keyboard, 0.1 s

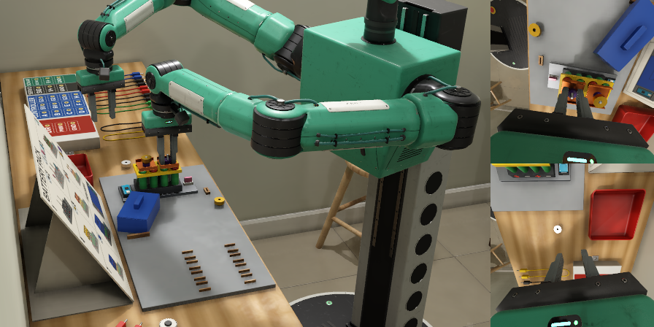R -339 775 1727, 1 100 0, -88 1 -47, 36. L -162 819 1582, 0 100 0, -95 0 -31, 17. Camera 1767, 1 46 89, 100 -3 0

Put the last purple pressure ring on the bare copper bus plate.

L> z15
